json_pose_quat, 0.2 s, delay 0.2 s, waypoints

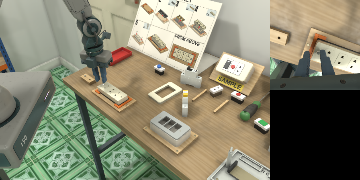R 322 291 60, 1 1 -100, 94 -34 1, 20. Camera 551 -530 636, -10 79 -61, 99 5 -9
{"arm": {"position": [0.322, 0.291, 0.060], "rotation": [0.000, 0.818, 0.576, 0.008], "gripper": 0.020}}

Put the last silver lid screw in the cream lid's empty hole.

{"arm": {"position": [0.301, 0.320, 0.070], "rotation": [0.001, 0.542, 0.840, 0.009]}}
